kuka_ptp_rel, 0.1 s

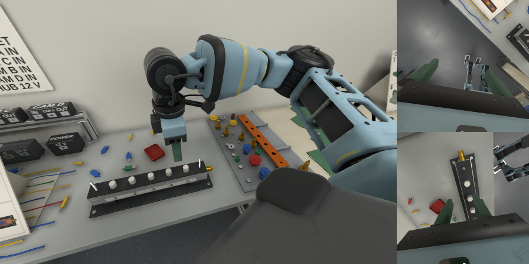R joints 132 46 -90 115 -78 95 4, 449 -193 139, 0 -1 -100, -91 42 0, 47. L joints 148 58 -82 112 119 -113 61, 399 290 291, 0 0 -100, 0 -100 0, 110. Torso joints 380. Base. Head -40 40. Camera 189 -55 442, 59 -49 -64, -64 -77 0

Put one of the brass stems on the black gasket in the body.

R: PTP_REL {A1 0.58, A2 4.12, A3 -0.37, A4 1.41, A5 0.02, A6 0.31, A7 -2.59}
R: GRIP(22.5)
L: PTP_REL {A1 0.15, A2 -0.08, A3 0.07, A4 -0.12, A5 0.08, A6 -0.12, A7 0.03}
SET_torso({t1 -1.0})
